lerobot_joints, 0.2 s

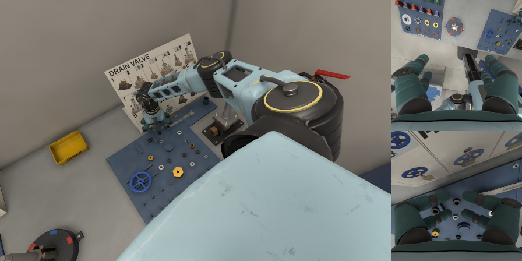R joints 59 38 -95 57 -98 57 -35, 515 -311 21, 0 0 -100, -53 -84 0, 17, tips 19 -17 110, 19 16 109, -19 16 109, -19 -16 109. L joints 157 42 -120 87 -45 112 -50, 394 241 641, 0 0 -100, 0 -100 0, 100, tips 19 58 131, 19 -58 131, -19 -58 131, -19 58 131. Torso joints 903. Base. Head -52 58. Camera 96 -55 731, 32 -42 -85, -79 -61 0
{"right_j1.pos": 59.4, "right_j2.pos": 38.1, "right_j3.pos": -95.3, "right_j4.pos": 57.0, "right_j5.pos": -98.3, "right_j6.pos": 56.7, "right_j7.pos": -35.1, "right_grip.pos": 15, "right_thumb_x.pos": 18.7, "right_thumb_y.pos": -16.6, "right_thumb_z.pos": 109.6, "right_index_x.pos": 18.6, "right_index_y.pos": 16.1, "right_index_z.pos": 109.0, "right_middle_x.pos": -18.6, "right_middle_y.pos": 15.9, "right_middle_z.pos": 109.1, "right_ring_x.pos": -18.6, "right_ring_y.pos": -16.2, "right_ring_z.pos": 108.9, "left_j1.pos": 157.2, "left_j2.pos": 42.4, "left_j3.pos": -120.5, "left_j4.pos": 86.9, "left_j5.pos": -44.5, "left_j6.pos": 112.1, "left_j7.pos": -49.7, "left_grip.pos": 89, "left_thumb_x.pos": 18.6, "left_thumb_y.pos": 58.0, "left_thumb_z.pos": 130.9, "left_index_x.pos": 18.6, "left_index_y.pos": -58.2, "left_index_z.pos": 130.9, "left_middle_x.pos": -18.6, "left_middle_y.pos": -58.2, "left_middle_z.pos": 130.9, "left_ring_x.pos": -18.6, "left_ring_y.pos": 58.0, "left_ring_z.pos": 130.8, "t1.pos": 902.9, "forward.pos": 0.0, "left.pos": 0.0, "turn_left.pos": 0.0, "pan.pos": -52.2, "tilt.pos": 57.9}

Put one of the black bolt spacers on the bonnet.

{"right_j1.pos": 58.3, "right_j2.pos": 36.4, "right_j3.pos": -95.2, "right_j4.pos": 54.0, "right_j5.pos": -97.9, "right_j6.pos": 55.7, "right_j7.pos": -36.4, "right_grip.pos": 15, "right_thumb_x.pos": 18.7, "right_thumb_y.pos": -16.8, "right_thumb_z.pos": 109.3, "right_index_x.pos": 18.6, "right_index_y.pos": 16.3, "right_index_z.pos": 109.2, "right_middle_x.pos": -18.6, "right_middle_y.pos": 15.8, "right_middle_z.pos": 109.1, "right_ring_x.pos": -18.6, "right_ring_y.pos": -16.1, "right_ring_z.pos": 109.0, "left_j1.pos": 157.2, "left_j2.pos": 42.4, "left_j3.pos": -120.5, "left_j4.pos": 86.8, "left_j5.pos": -44.5, "left_j6.pos": 112.1, "left_j7.pos": -49.7, "left_grip.pos": 89, "left_thumb_x.pos": 18.6, "left_thumb_y.pos": 58.2, "left_thumb_z.pos": 130.8, "left_index_x.pos": 18.6, "left_index_y.pos": -57.8, "left_index_z.pos": 130.8, "left_middle_x.pos": -18.6, "left_middle_y.pos": -57.8, "left_middle_z.pos": 130.8, "left_ring_x.pos": -18.6, "left_ring_y.pos": 57.6, "left_ring_z.pos": 130.7, "t1.pos": 902.9, "forward.pos": -0.1, "left.pos": 0.0, "turn_left.pos": 0.0, "pan.pos": -52.1, "tilt.pos": 57.8}
